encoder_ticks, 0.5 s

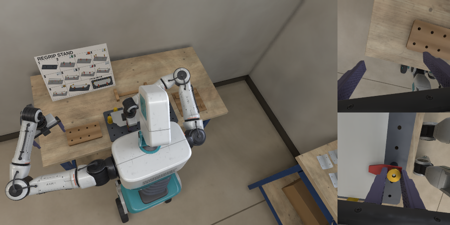R joints 113 10 -107 114 -74 70 11, 322 5 71, 1 0 -100, -100 6 -1, 29. L joints 60 81 -35 113 96 -115 52, 354 422 169, 1 0 -100, 35 -94 0, 128. Torso joints 358. Base. Camera -234 197 1328, 39 -32 -87, -40 -90 15
3330,2166,828,3343,1203,2846,2170,29,2733,2970,1648,3333,3140,744,2637,128,358,0,0,2048

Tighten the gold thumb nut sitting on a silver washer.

3333,2164,825,3343,1207,2843,2219,22,2733,2970,1648,3333,3140,744,2637,128,358,0,0,2048
